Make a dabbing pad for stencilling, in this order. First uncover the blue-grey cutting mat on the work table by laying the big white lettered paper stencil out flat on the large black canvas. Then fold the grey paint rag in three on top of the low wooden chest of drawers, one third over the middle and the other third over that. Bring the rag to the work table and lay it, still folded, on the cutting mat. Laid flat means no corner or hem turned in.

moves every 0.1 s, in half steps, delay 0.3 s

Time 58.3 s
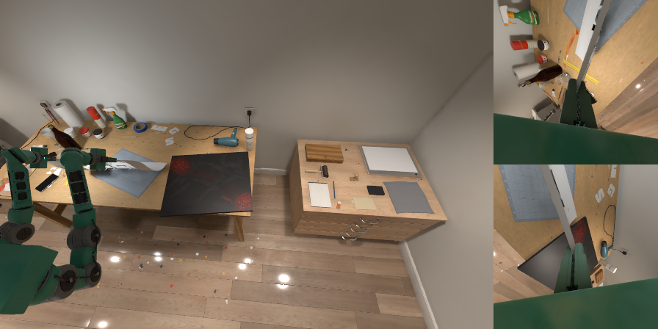C553 R306730438523581555504443582002e306738327 L212730443483581557496557418002e209746338

R511392515489500500500 L512396512487500501500
R510398513489498500500 L510400513489500500500
R510406513491500500500 L510406513491500500500
R508432508494500501500 L508434508494500501500
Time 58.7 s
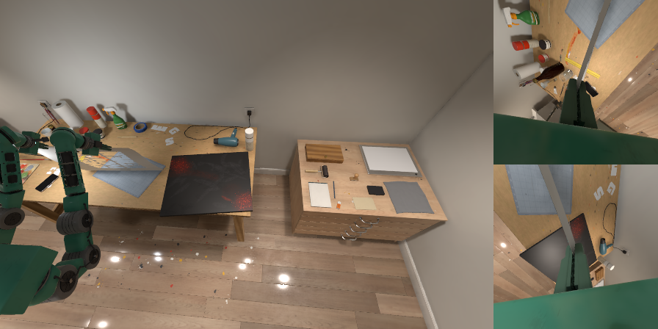C553 R308710442522586546504452588002e306715337 L214710447482586548496548412002e211723347

R503464503e498490529 L503464501e500446496
Re498526525
hold
hold
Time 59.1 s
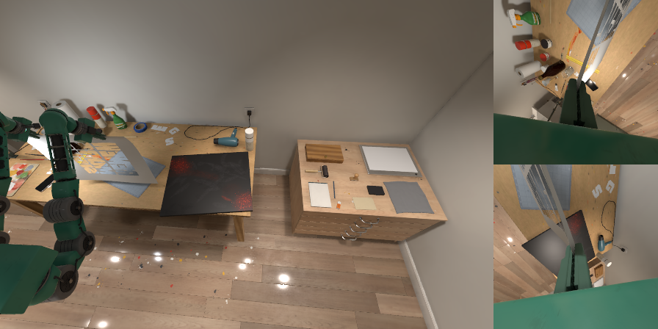C553 R310694445522589541504457590002e306694342 L216694449482589543496543410002e212700351

hold
R500498500
R500498500 L501500502
hold
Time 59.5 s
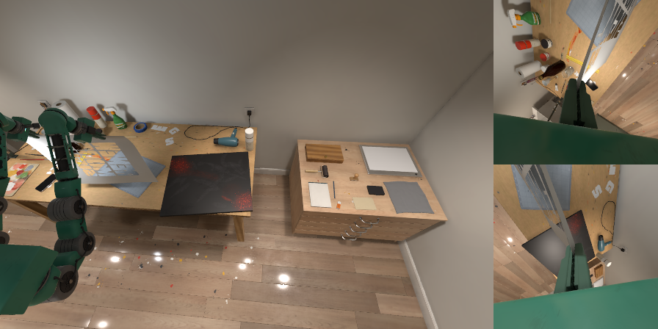C553 R310694444522589541504457590002e306697345 L216694449482588543496543410002e212698350

hold
L500500500
hold
hold
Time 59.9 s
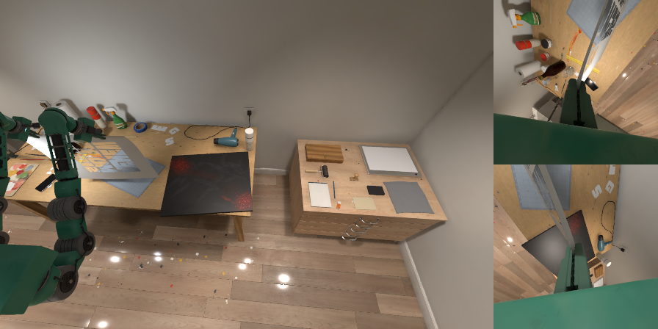C553 R310694445522589541504457590002e306697345 L216693449482588543496543410002e212697350

hold
hold
hold
hold
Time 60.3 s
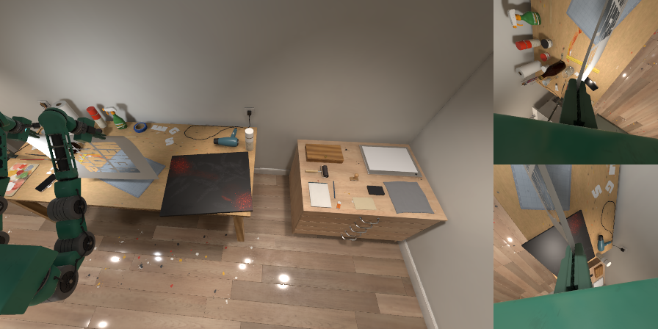C553 R310694444522589541504457590002e306697345 L216693449482588543496543410002e212697350

hold
hold
hold
hold
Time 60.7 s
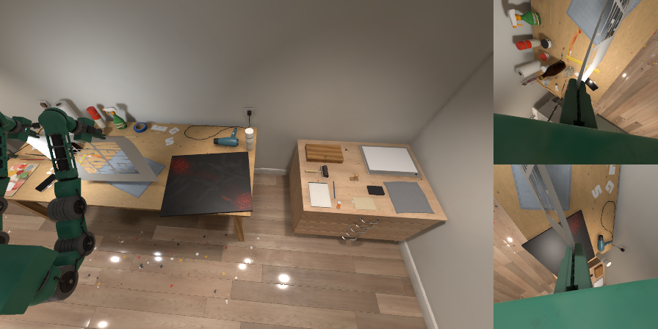C553 R310694444522589541504457590002e306697345 L216694449482588543496543410002e212697350

hold
hold
hold
hold
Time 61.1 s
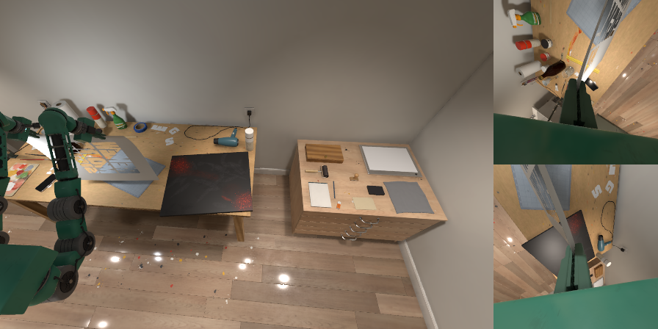C553 R310694444522589541504457590002e306697345 L216694449482588543496543410002e212697350

hold
hold
hold
hold
hold
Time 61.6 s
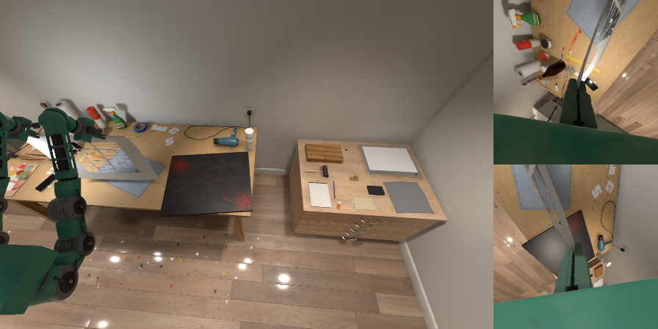C553 R310694444522589541504457590002e306697345 L216694449482588543496543410002e212697350

hold
hold
hold
hold
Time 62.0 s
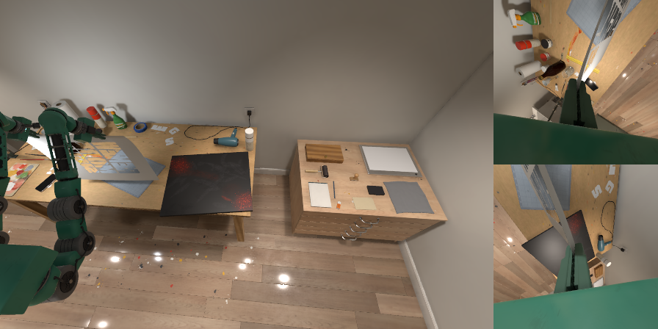C553 R310694444522589541504457590002e306697345 L216694449482588543496543410002e212697350

hold
hold
hold
hold
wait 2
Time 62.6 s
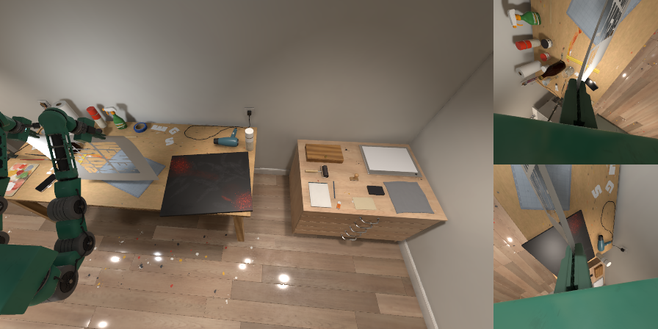C553 R310694444522589541504457590002e306697345 L216694449482588543496543410002e212697350

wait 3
B501499500
B502495500
B503490501
B505484502
B507478502
